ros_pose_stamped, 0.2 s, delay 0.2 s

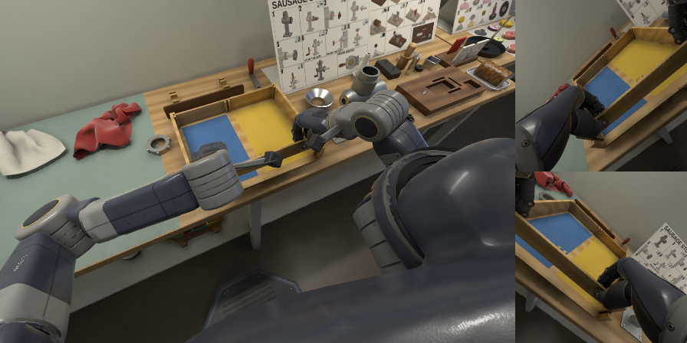R 382 -296 968, 8 2 -100, 99 14 8, 0, tips 16 40 123, 21 56 125, 5 55 124, -12 53 121, -27 54 109. L 383 -72 967, 8 -1 -100, -99 14 -8, 0, tips 15 -40 124, 21 -56 125, 4 -55 124, -12 -52 122, -28 -54 110. Base. Head -25 58. Camera 95 -31 1427, 48 -22 -85, -42 -91 0
right_pose: {position: {x: 0.3821, y: -0.2963, z: 0.9676}, orientation: {x: 0.656, y: 0.754, z: 0.033, w: 0.025}}
right_gripper: {position: 0.0000}
right_thumb: {thumb_x: 0.0155, thumb_y: 0.0405, thumb_z: 0.1234}
right_index: {index_x: 0.0210, index_y: 0.0563, index_z: 0.1247}
right_middle: {middle_x: 0.0047, middle_y: 0.0547, middle_z: 0.1240}
right_ring: {ring_x: -0.0124, ring_y: 0.0525, ring_z: 0.1213}
right_little: {little_x: -0.0275, little_y: 0.0539, little_z: 0.1091}
left_pose: {position: {x: 0.3835, y: -0.0725, z: 0.9666}, orientation: {x: -0.654, y: 0.755, z: -0.031, w: 0.027}}
left_gripper: {position: 0.0000}
left_thumb: {thumb_x: 0.0152, thumb_y: -0.0404, thumb_z: 0.1235}
left_index: {index_x: 0.0214, index_y: -0.0563, index_z: 0.1250}
left_middle: {middle_x: 0.0036, middle_y: -0.0546, middle_z: 0.1243}
left_ring: {ring_x: -0.0121, ring_y: -0.0525, ring_z: 0.1216}
left_little: {little_x: -0.0276, little_y: -0.0542, little_z: 0.1096}
base: {forward: 0.0000, left: 0.0000, turn_left: 0.000}
head: {pan: -0.437, tilt: 1.014}

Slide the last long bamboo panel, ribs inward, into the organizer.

right_pose: {position: {x: 0.3805, y: -0.2970, z: 0.9604}, orientation: {x: 0.656, y: 0.754, z: 0.032, w: 0.025}}
right_thumb: {thumb_x: 0.0158, thumb_y: 0.0651, thumb_z: 0.1121}
right_index: {index_x: 0.0198, index_y: 0.0390, index_z: 0.1170}
right_middle: {middle_x: 0.0049, middle_y: 0.0473, middle_z: 0.1203}
right_ring: {ring_x: -0.0117, ring_y: 0.0484, ring_z: 0.1194}
right_little: {little_x: -0.0275, little_y: 0.0538, little_z: 0.1091}
left_pose: {position: {x: 0.3812, y: -0.0737, z: 0.9614}, orientation: {x: -0.654, y: 0.755, z: -0.031, w: 0.027}}
left_thumb: {thumb_x: 0.0136, thumb_y: -0.0657, thumb_z: 0.1114}
left_index: {index_x: 0.0201, index_y: -0.0407, index_z: 0.1182}
left_middle: {middle_x: 0.0047, middle_y: -0.0461, middle_z: 0.1196}
left_ring: {ring_x: -0.0121, ring_y: -0.0468, ring_z: 0.1190}
left_little: {little_x: -0.0274, little_y: -0.0549, little_z: 0.1096}
head: {pan: -0.438, tilt: 1.012}
